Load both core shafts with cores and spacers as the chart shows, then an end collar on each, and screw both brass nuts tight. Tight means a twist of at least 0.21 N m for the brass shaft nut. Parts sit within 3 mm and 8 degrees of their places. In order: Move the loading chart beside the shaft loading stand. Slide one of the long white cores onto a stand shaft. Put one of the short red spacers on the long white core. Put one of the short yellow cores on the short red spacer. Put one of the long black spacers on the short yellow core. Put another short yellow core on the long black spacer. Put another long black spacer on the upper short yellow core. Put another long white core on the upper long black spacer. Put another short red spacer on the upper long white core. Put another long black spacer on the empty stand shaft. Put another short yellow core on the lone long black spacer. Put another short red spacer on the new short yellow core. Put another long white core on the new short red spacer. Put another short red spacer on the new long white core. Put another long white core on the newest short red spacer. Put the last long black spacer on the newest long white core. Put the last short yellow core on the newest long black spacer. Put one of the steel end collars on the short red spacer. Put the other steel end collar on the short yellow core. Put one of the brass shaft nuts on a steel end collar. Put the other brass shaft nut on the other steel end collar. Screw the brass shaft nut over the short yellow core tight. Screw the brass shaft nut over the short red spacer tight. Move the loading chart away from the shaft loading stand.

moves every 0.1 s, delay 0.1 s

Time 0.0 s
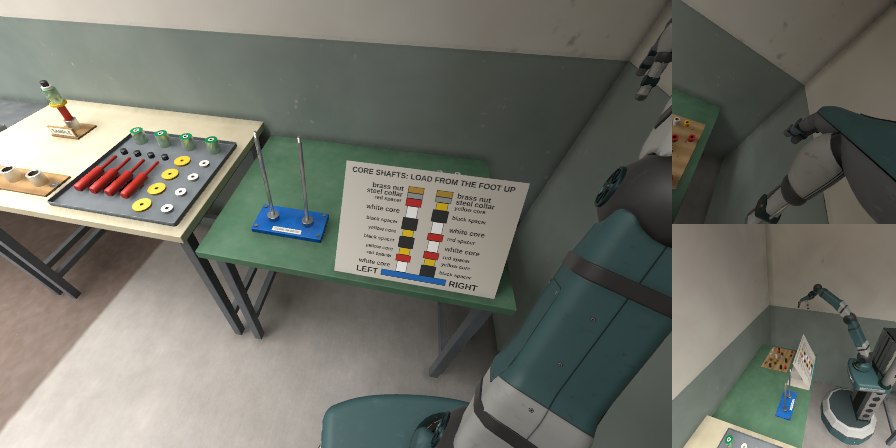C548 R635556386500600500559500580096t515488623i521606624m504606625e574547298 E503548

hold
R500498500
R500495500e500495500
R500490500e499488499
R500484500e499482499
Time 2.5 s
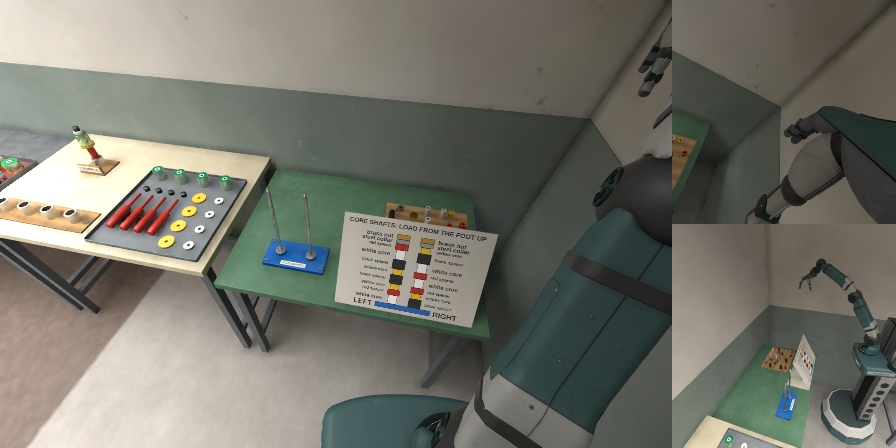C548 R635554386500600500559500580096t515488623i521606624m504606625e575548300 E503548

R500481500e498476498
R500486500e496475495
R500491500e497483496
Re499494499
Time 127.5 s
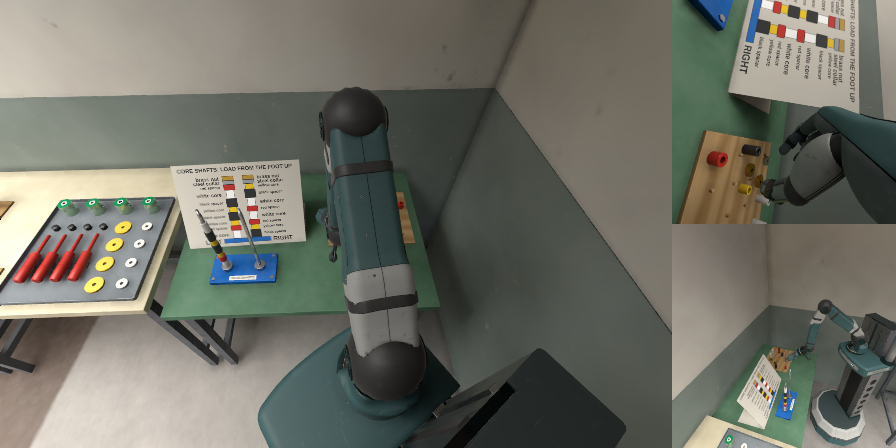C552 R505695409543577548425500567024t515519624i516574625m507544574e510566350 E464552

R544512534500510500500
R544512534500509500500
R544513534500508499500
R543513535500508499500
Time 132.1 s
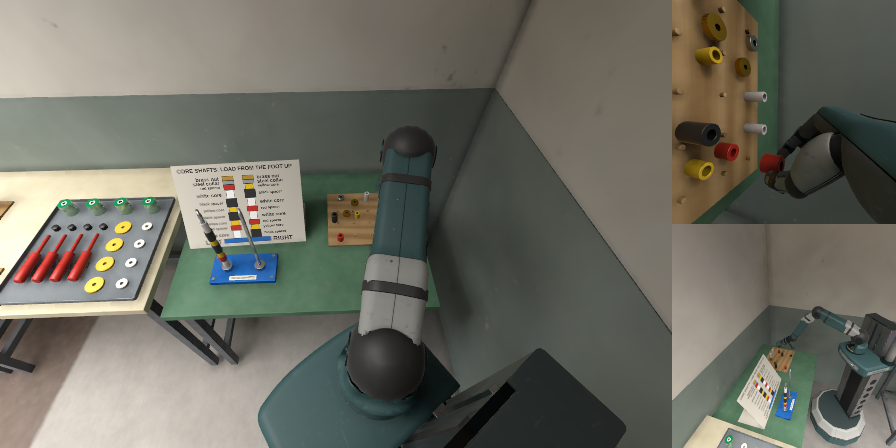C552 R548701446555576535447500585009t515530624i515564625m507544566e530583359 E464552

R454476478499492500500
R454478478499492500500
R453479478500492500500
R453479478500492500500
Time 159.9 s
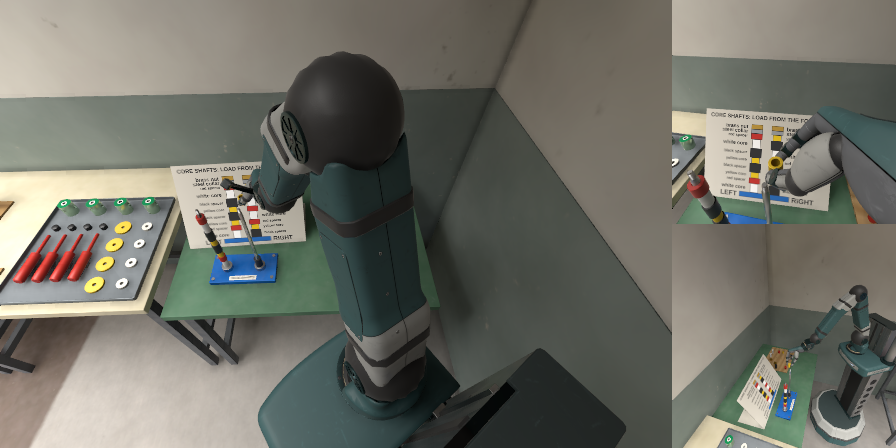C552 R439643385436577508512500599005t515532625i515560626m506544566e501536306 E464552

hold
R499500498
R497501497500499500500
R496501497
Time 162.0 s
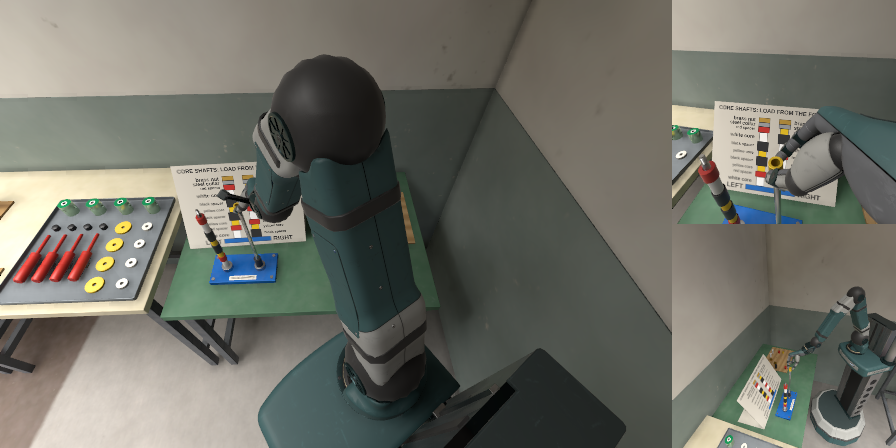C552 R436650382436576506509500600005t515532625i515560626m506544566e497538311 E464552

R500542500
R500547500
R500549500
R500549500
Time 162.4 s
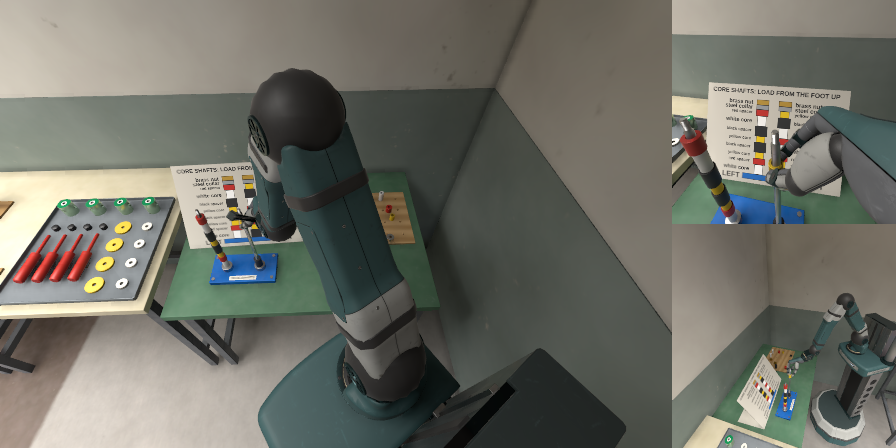C552 R436669382436577506509500600005t515532625i515560626m506544566e487549324 E464552

R500549500
R500549499
R501548499
R501547500
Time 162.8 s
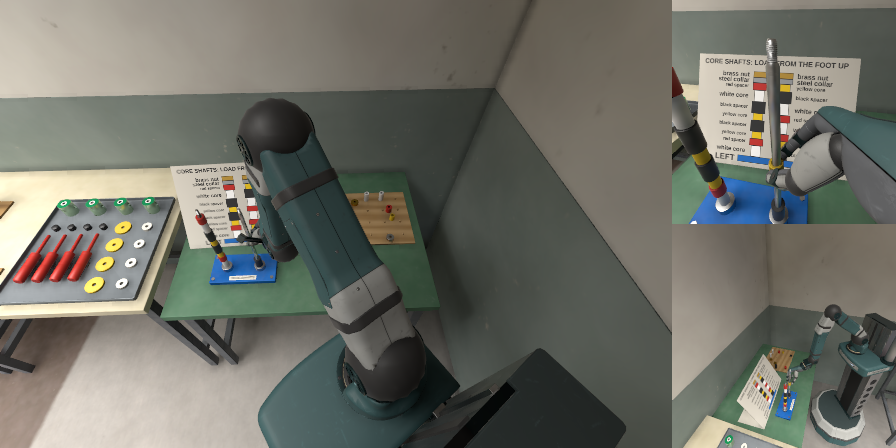C552 R436690381436576506509500600005t515533625i515561626m506544566e478565337 E464552

R501545500
R501537500
R501526500
R501514500
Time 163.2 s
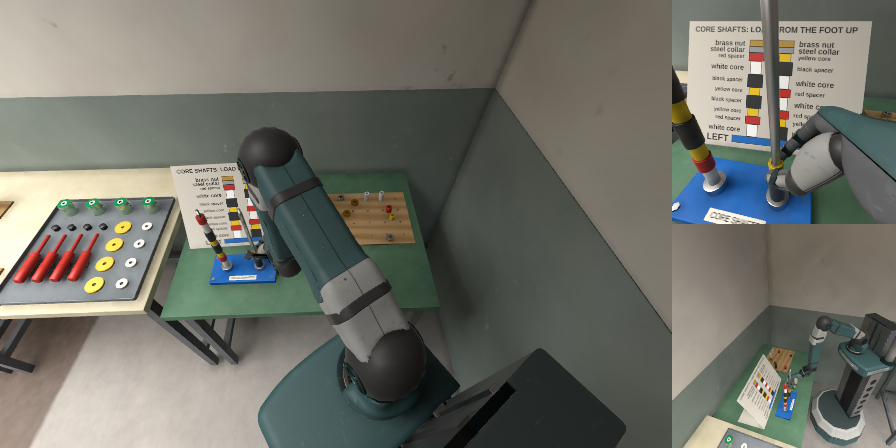C552 R436705381436576506509500600005t515533625i515561626m506544566e473579344 E464552

hold
hold
Rt501505499i501493498m500500499
R501499500t500502500i500498500
Rt500499500i500501500m500500501
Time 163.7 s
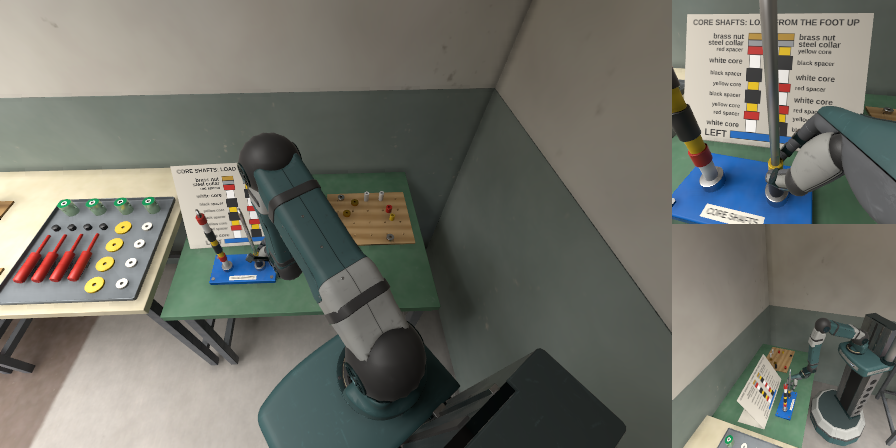C552 R436706382436576506509500600005t515532625i515561626m506544566e473580345 E464552

R503498499t500497500i500503500m500500501
R510493499500501499500t500495499i499505499
R518487500501502498500t500486499i499516498m500500502
R526483503504500494500t500490500i500512499m500501503
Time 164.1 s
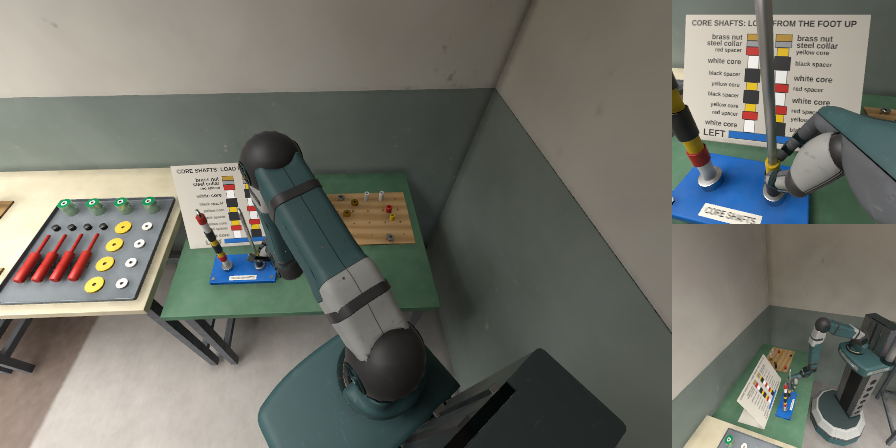C552 R439704381437577507510500599011t515528624i515565626m506544567e476577344 E464552

R531482507507496489500i500507499m500501504
R531485510508494485500m500499505
R529488512508493484500i500499500m500499504
R526491514508493484500m500499503
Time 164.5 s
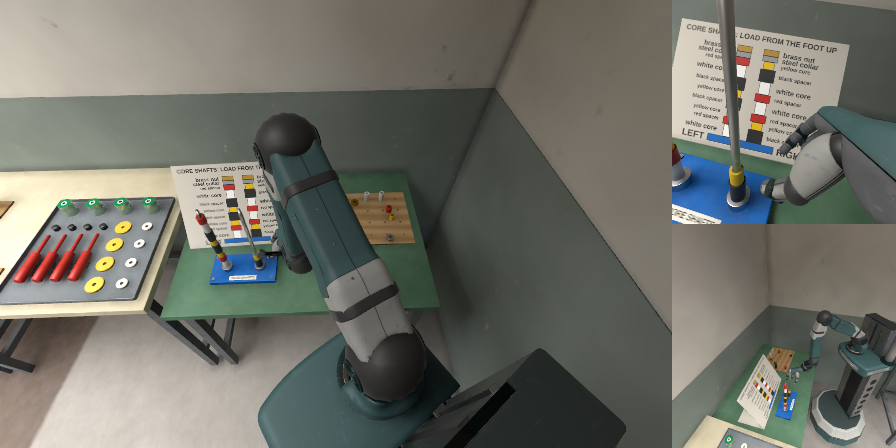C552 R452698385450586512504489599025t515519625i515575625m506544572e484569344 E464552

R524493515508493485500
R522495515507493485500
R522497514506492484500
R521497514506492484500
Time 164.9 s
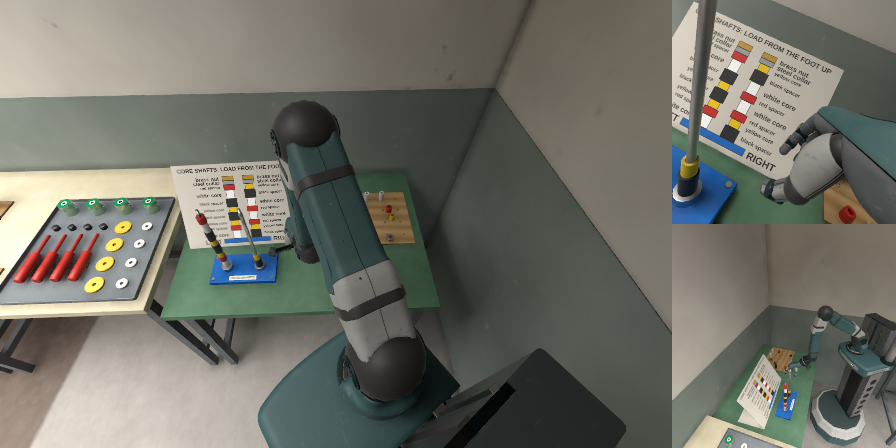C552 R462696391468593517489478597025t515519625i515574625m507543574e490566345 E464552

R520497514506492484500
R520498513506491484500
R520500513506491484500
R520500513506491485500
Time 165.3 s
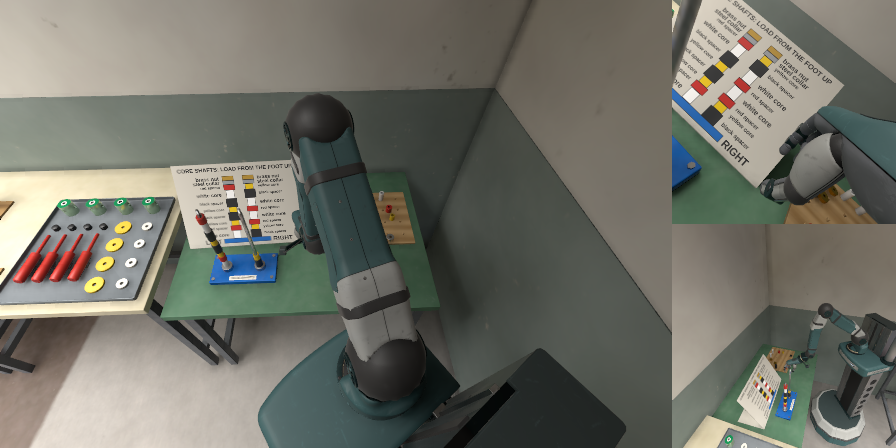C552 R471695397488597523471474592024t515519625i515574625m507543574e495565346 E464552

R520501512505491484500
R521502512505491484500
R521503512505492484500
R521504512504492484500
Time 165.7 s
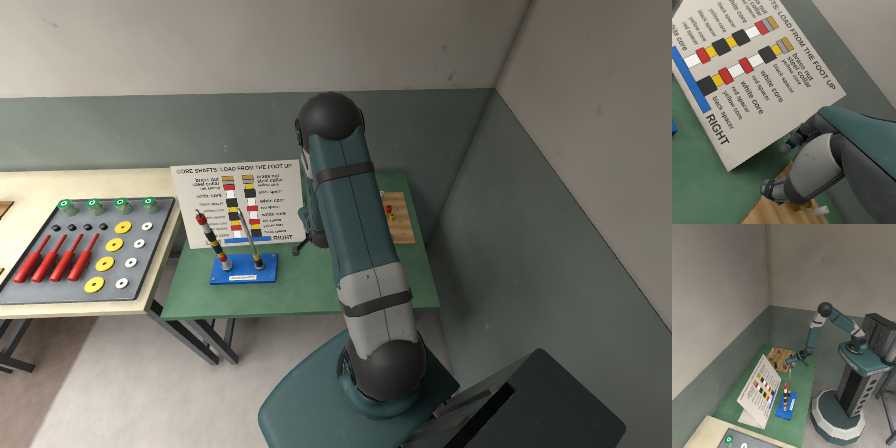C552 R480695402507595531454476585024t515519625i515574625m507543574e499565347 E464552

R522506511504491484500
R523507511504491484500
R524507512504492484500
R525510511503492484500
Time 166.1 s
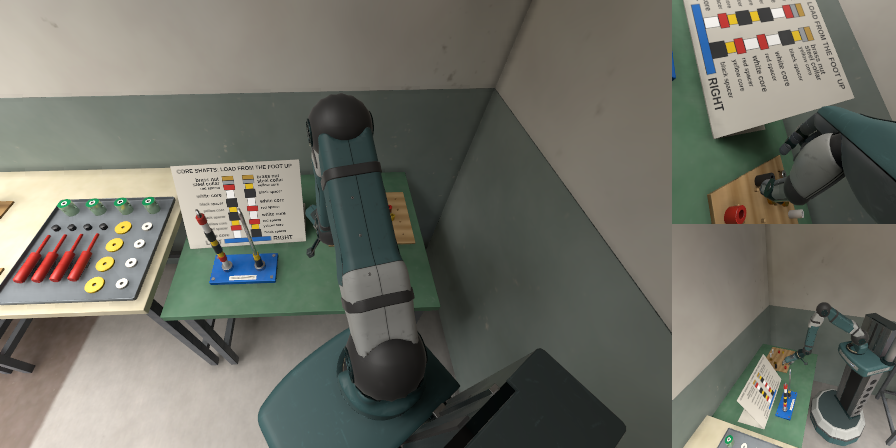C552 R490698408524589538439484577024t515519625i515574625m507543574e503568350 E464552

R525515510503492484500
R523521508503491484500
R521526506503492485500
R514527503502495490500
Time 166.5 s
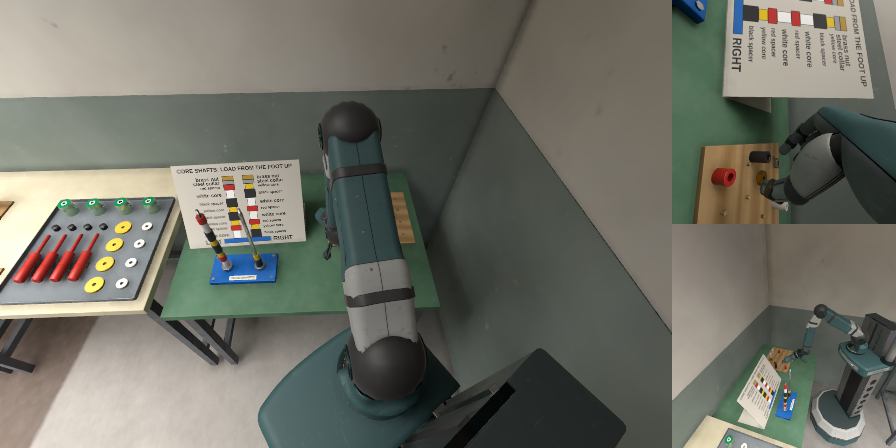C552 R500705412539580546427496568024t515519625i515574625m507543574e506576356 E464552

R507523501501498495500
R502514500500499498500
hold
hold
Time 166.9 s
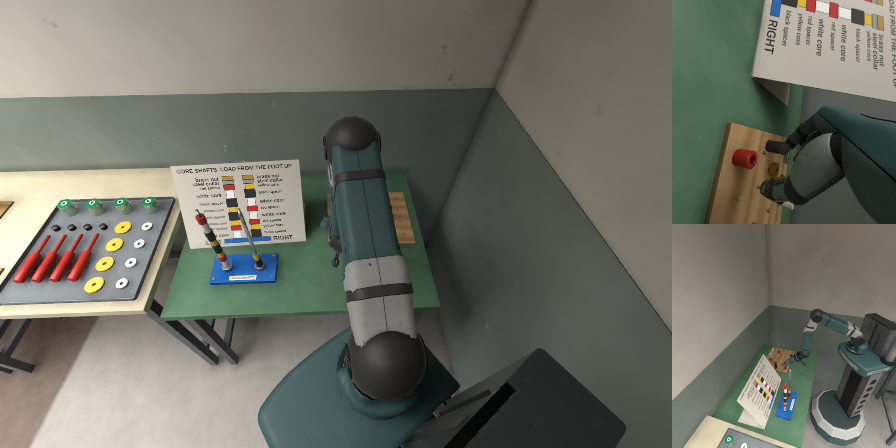C552 R503713413543576549424500565024t515519625i515574625m507543574e506582359 E464552

hold
R500510499
R500521499
R499525499
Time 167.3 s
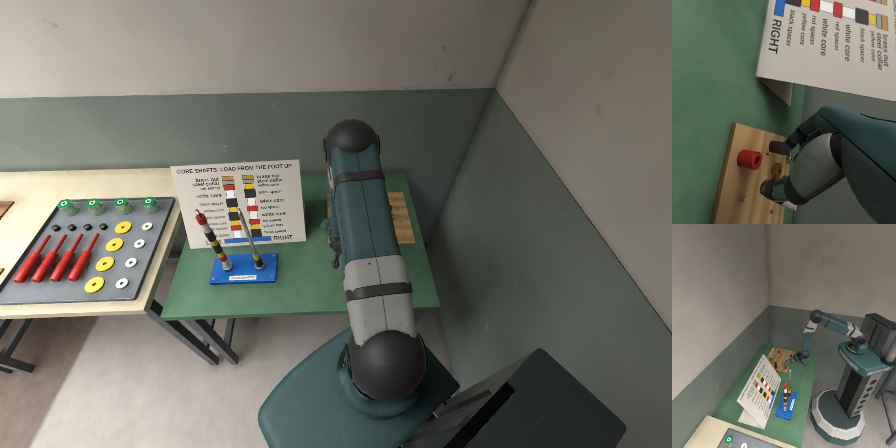C552 R503717412542576548424500566024t515519625i515574625m507543574e506586360 E464552

R499521499
R499512499
hold
hold
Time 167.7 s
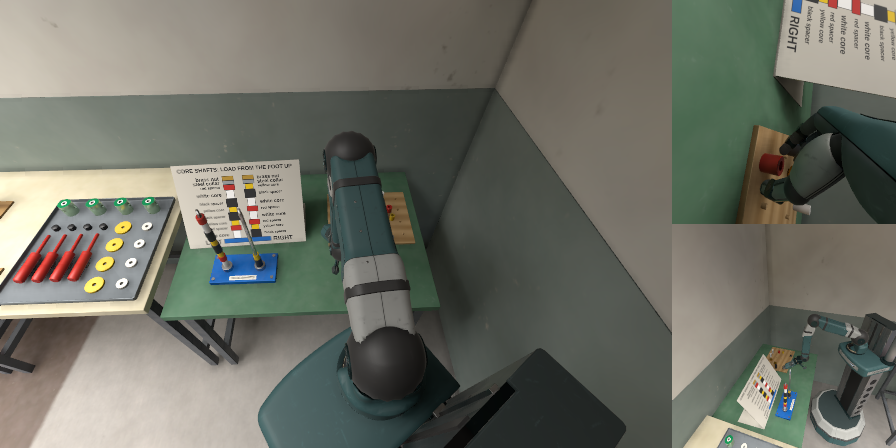C552 R503722412542577549424500565024t515519625i515574625m507543574e506592362 E464552

hold
Rt500506500i500495500
hold
Rt500506500i500495500
Rt500505500i500495500
Rt500505500i500495500
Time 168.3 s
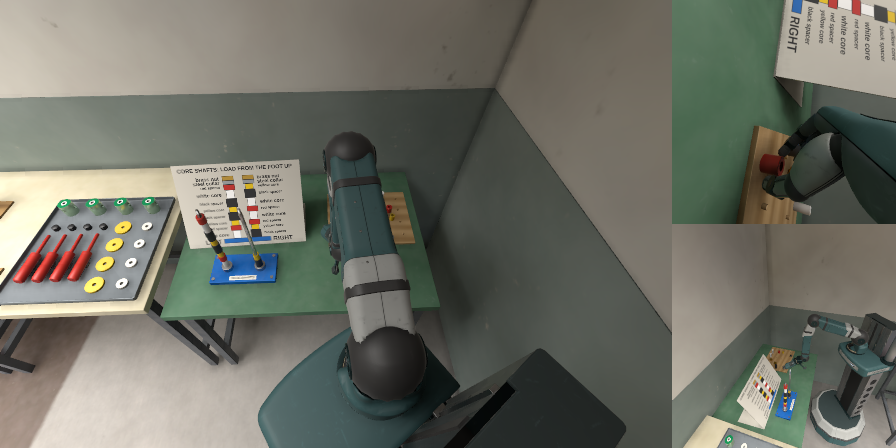C552 R503722412542577549424500565016t515525625i515569625m507543574e506592362 E464552

Rt500505500i500495500
Rt500505500i500495500
Rt500501500i500499500
Rt501505498i501495498m500500499
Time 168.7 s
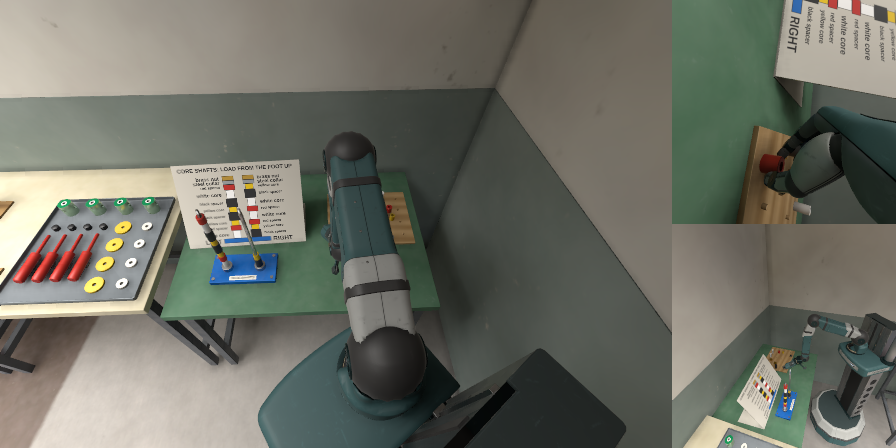C552 R503722412542577549424500565010t515529625i515565626m507543574e506592362 E464552

Rt501506498i501494498m500500497
Rt501508498i501493498
Rm500500497
Rm500500497
